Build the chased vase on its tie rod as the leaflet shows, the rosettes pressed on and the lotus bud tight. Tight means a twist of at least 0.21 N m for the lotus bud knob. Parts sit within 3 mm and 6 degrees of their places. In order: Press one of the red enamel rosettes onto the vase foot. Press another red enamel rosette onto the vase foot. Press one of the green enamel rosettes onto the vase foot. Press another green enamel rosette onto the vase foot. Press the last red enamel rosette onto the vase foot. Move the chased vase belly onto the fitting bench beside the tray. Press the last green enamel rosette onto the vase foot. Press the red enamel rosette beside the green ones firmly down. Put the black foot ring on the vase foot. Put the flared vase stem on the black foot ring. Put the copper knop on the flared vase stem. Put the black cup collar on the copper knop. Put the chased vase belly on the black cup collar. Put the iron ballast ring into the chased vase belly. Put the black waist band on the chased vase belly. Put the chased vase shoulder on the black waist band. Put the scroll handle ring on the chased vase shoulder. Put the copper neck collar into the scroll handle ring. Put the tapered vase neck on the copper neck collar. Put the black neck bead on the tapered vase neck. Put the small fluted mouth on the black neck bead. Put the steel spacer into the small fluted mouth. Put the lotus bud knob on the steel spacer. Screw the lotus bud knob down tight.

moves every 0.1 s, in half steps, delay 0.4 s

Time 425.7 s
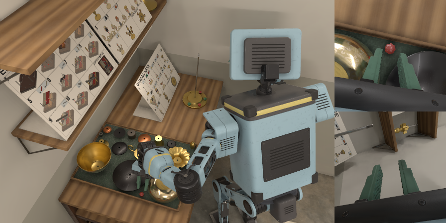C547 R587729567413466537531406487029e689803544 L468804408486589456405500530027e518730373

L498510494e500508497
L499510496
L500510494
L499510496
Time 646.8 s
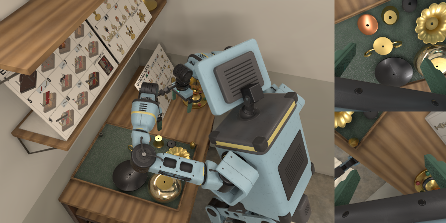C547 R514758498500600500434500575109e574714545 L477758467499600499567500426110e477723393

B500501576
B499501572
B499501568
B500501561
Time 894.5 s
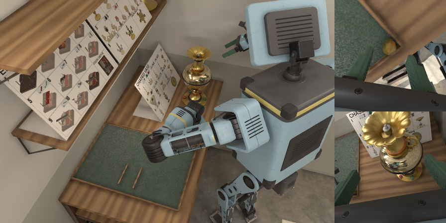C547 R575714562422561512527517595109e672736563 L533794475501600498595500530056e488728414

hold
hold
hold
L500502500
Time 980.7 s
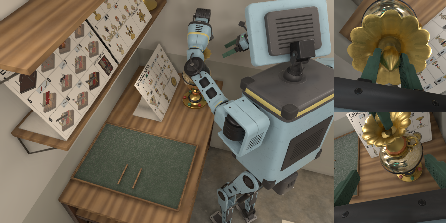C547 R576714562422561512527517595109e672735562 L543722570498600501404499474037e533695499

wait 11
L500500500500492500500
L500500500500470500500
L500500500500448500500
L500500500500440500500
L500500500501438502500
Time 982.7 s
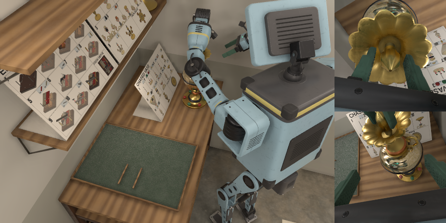C547 R576714562422561512527517595109e672735562 L542722570498600501424499435047e534696499

L500500500500438500500
L500500500500440500500
L500500500501440502500
L500500500501438502500
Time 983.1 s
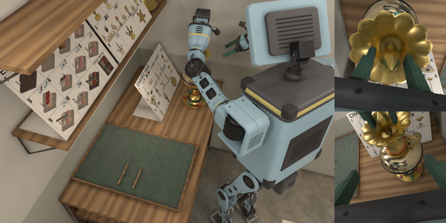C547 R576714562422561512527517595109e672735562 L542722570498600500462500408047e534697499

L500500500500438500500
L500500500500438500500
L500500500500438500500
L500500500500440500500
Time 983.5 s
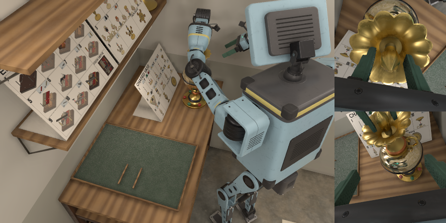C547 R576714562422561512527517595109e672735562 L542722570497600500507500400047e535698499

L500500500500440500500
L500500500500438500500
L500500500501438502500
L500500500503440500500
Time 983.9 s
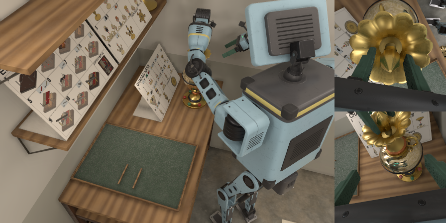C547 R576714562422561512527517595109e672735562 L542722570498600499551500414047e535697499

L499502498502440499500
L499500498500438500500
L500500500500438500500
L501500502500440500500
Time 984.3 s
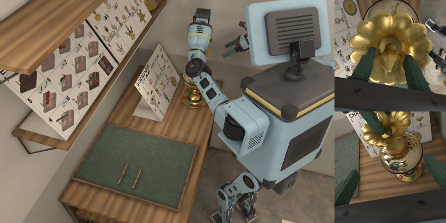C547 R576714562422561512527517595109e672735562 L543722570498600499584501446047e535697499

L500502500500440500500
L500500500501438502500
L500500500502446499500
L500500500502468499500
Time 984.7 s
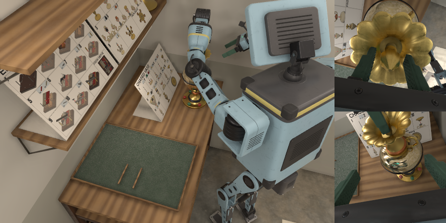C547 R576714562422561512527517595109e672735562 L543723569499600498599501489047e535697499

L497500500500490500500
hold
hold
L503500500
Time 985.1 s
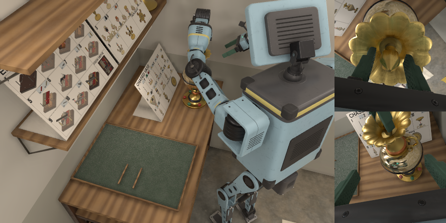C547 R575714562422561512527517595109e672735562 L543722569500600499597501526047e535698499

hold
hold
hold
L500500500500500500495
hold
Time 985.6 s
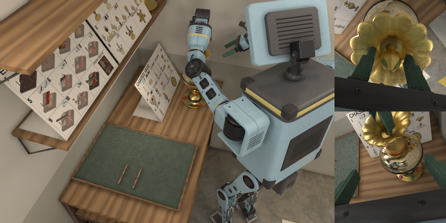C547 R575714562422561512527517595109e672735562 L543722569499600499596501526047e535697499

L500500500500500500495
hold
L500500500500500500495
hold
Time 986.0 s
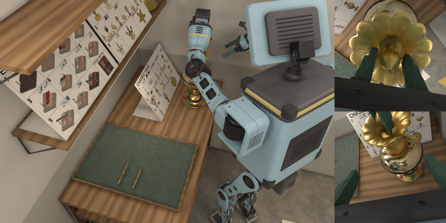C547 R575714562422561512527517595109e672735562 L543722569499600499596501526042e535697499

L500500500500500500495
hold
L500500500
hold
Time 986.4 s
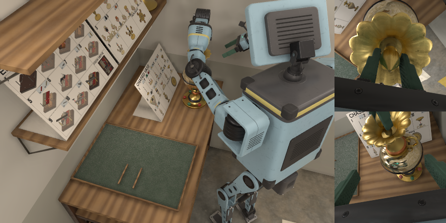C547 R576714562422561512527517595109e672735562 L543722569499600499596501526032e535697499

L500500500500500500495
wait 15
L500500500500504500500
L500500500500516500500
L500500500500526500500
L500500500500528500500
L500500500500520500500
L500500500500514500500
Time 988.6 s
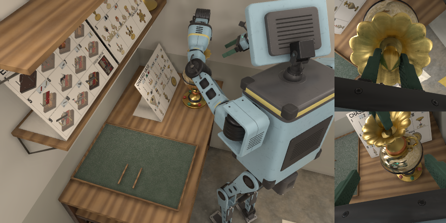C547 R575714562422561512527517595109e672735562 L543722569499600499597501524030e535697499

L500500500500512500500
L500500500500510500500
L500500500500510500500
L500500500500510500500
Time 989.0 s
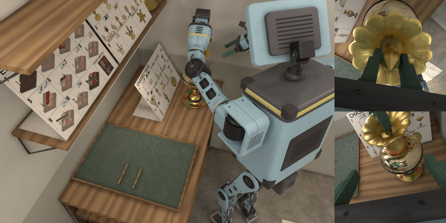C547 R576714562422561512527517595109e672735562 L543722569499600499600501507030e534697499

L500500500500510500500
L500500500500510500500
L500500500500514500500
L500500500498520501500
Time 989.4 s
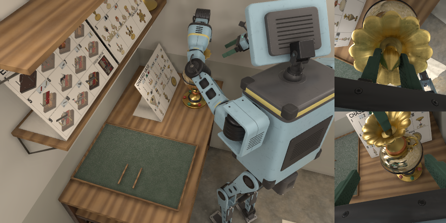C547 R576714562422561512527517595109e672735562 L543722569499600499600501499030e534697499

L500500500498528501500
L500500500500530500500
L500500500500530500500
L500500500500530500500
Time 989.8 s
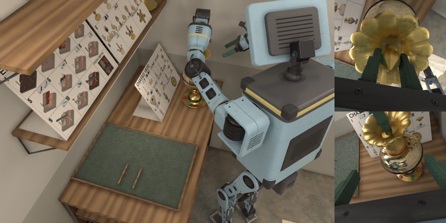C547 R575714562422561512527517595109e672735562 L543722569499600499599501489030e534697499

L500500500500532500500
L500500500500532500500
L500500500499530498500
L500500500499530498500
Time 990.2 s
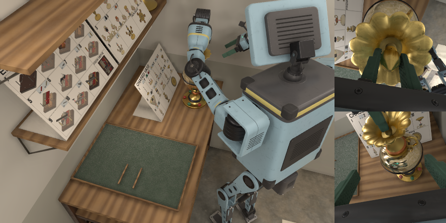C547 R576714562422561512527517595109e672735562 L542722569498600499594501467030e534697499

L500500500500530500500
L500500500500530500500
L500500500498528501500
hold
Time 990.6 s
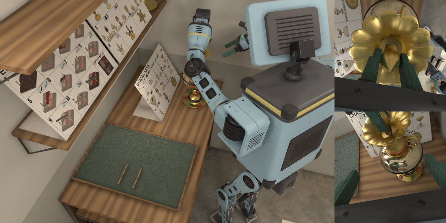C547 R576714562422561512527517595109e672735562 L542723569498600499584501446030e534696499

L500500500500504500500
hold
hold
L500500500500510500500
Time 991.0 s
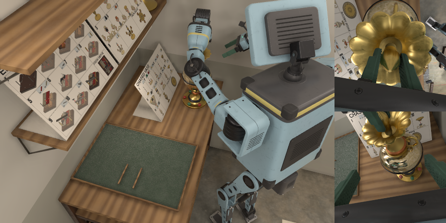C547 R576714562422561512527517595109e672735562 L542723569498600499571501430030e534696499

L500500500500538500500
L500500500499562498500
L500500500499572498500
L500500500498574501500
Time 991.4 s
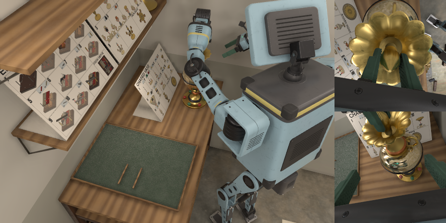C547 R576714562422561512527517595109e672735562 L542723570498600499569501428030e534696499

L500500500498574501500
L500500500497572500500
L500500500497574500500
L500500500498574501500
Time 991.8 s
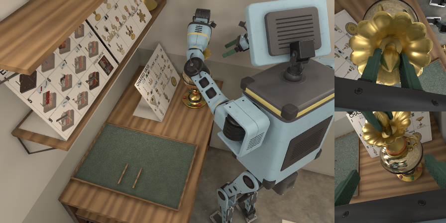C547 R576714562422561512527517595109e672735562 L542723570497600500525500403030e533695499

L500500500500568500500
L500500500499550498500
L500500500499532498500
L500500500501490502500
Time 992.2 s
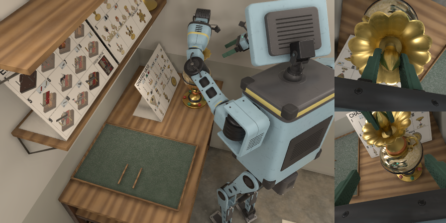C547 R576714562422561512527517595109e672735562 L542723570497600500470500405030e533695498

L500500500501478502500
hold
hold
hold
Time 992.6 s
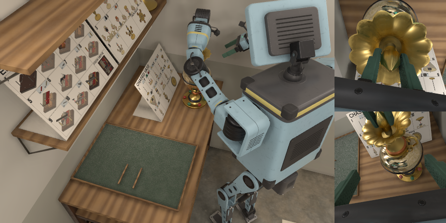C547 R575714562422561512527517595109e672735562 L542723570498600501452500412030e532695498

L500500500500500500517
hold
hold
hold
hold
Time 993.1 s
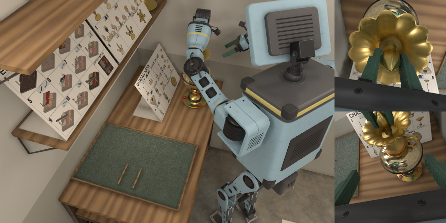C547 R576714562422561512527517595109e672735562 L542723570497600501456500410031e532695498

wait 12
L500500500500490500500
L500500500500466500500
L500500500500446500500
L500500500500440500500
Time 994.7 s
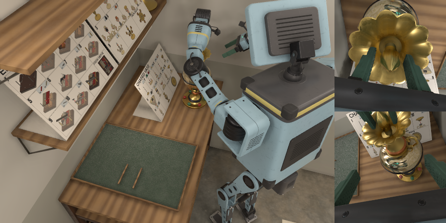C547 R576714562422561512527517595109e672735562 L542723570497600501456500410047e532695498

L500500500501440502500
L500500500501438502500
L500500500502438499500
L500502500502438499500
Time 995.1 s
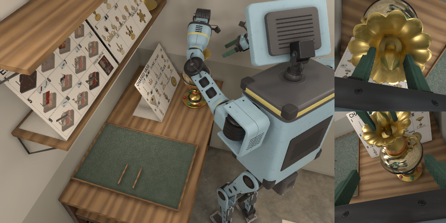C547 R576714562422561512527517595109e672735562 L542722570497600500488500401047e533695499

L502500499500440500500
L503500500500450500500
L501500502500472500500
hold
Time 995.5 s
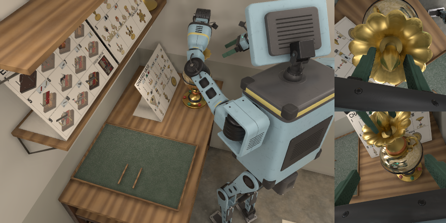C547 R576714562422561512527517595109e672735562 L542723570497600500535501406047e534696499

hold
hold
hold
hold
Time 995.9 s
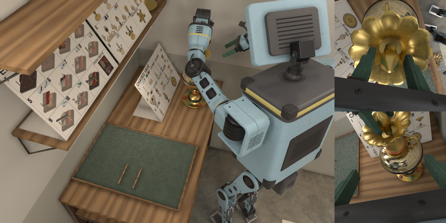C547 R576714562422561512527517595109e672735562 L543723570497600499556501417047e534697499

hold
L497500500500500500495
hold
L500500500
L500500500500500500495
hold
L500500500500500500495
hold
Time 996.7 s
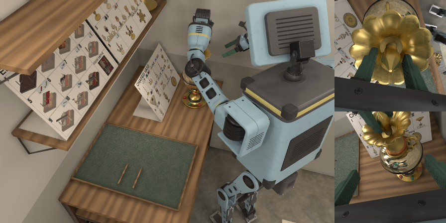C547 R575714562422561512527517595109e672735562 L542723570497600499556501417042e534697499

L500500500500500500495
hold
hold
L500500500500500500495
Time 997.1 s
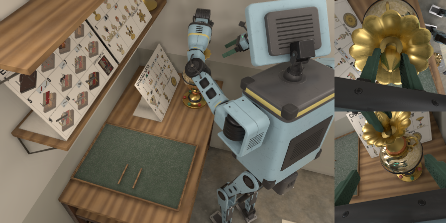C547 R576714562422561512527517595109e672735562 L542723570497600499556501417032e534697499

hold
hold
L500500500500500500504
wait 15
L500500500500504500500
L500500500500512500500
L500500500500518500500
L500500500500498500500
hold
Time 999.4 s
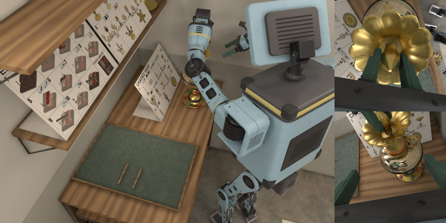C547 R576714562422561512527517595109e672735562 L542723569497600499555500416030e534697499

L500500500500494500500
hold
hold
L500500500500500500517
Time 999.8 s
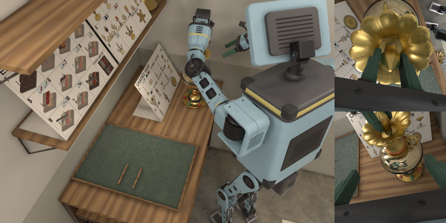C547 R576714562422561512527517595109e672735562 L542723569497600499553500415030e534697499

hold
hold
hold
hold
hold
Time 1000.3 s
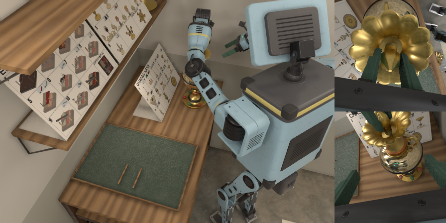C547 R576714562422561512527517595109e672735562 L542723569497600499553500415041e534697499

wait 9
Le492486497
Le486476493
Le488474492
Le489476494
Le491476492
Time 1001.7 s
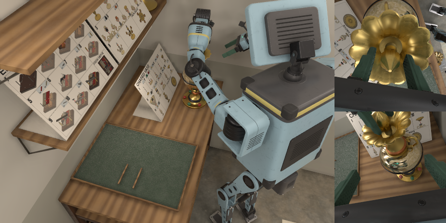C547 R576714562422561512527517595109e672735562 L542723570497600499553500415047e534696499

Le492476494
Le495476494
hold
hold
